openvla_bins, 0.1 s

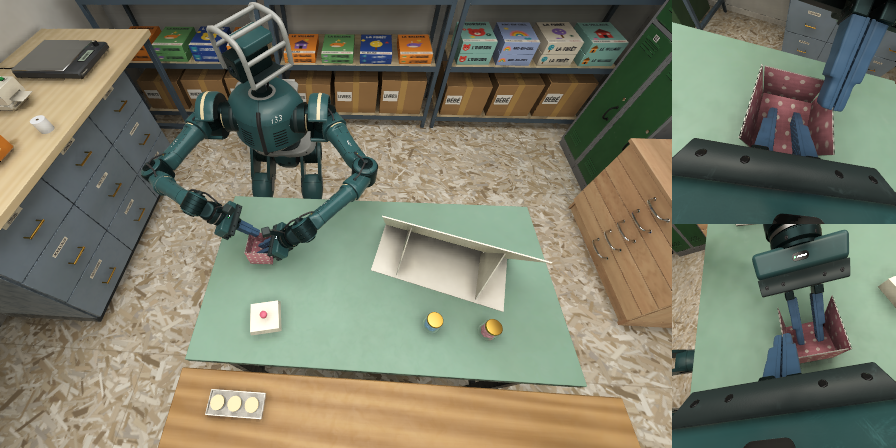R -270 28 1021, 72 42 55, -6 83 -55, 0. L -251 86 1035, -75 32 58, 6 -84 54, 20. Base. Camera 1805, -3 -54 -84

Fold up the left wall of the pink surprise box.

128 128 128 128 128 128 1 128 128 128 128 128 128 47 128 128 128
